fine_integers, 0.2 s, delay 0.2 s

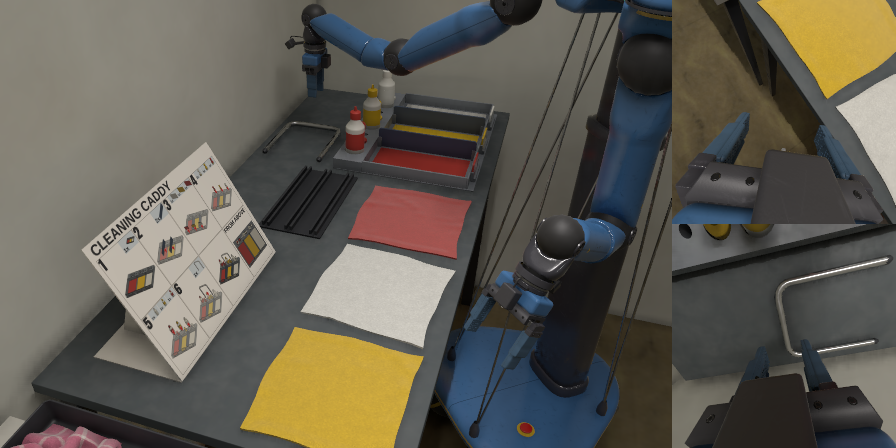R 392 -749 951, 0 0 -100, 62 79 0, 47. L 417 360 906, 50 7 -86, 14 -99 0, 94. Base. Camera 941 1040 1708, -27 -78 -56, -95 33 0
39242,-74880,95126,-10296,-29673,-51,4693,41674,35991,90607,-29895,-2168,-8073,9400,0,0,0

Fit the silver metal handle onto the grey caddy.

39428,-74951,92328,-10230,-29690,-56,4694,41677,35991,90589,-29896,-2169,-8073,9400,11,7,3
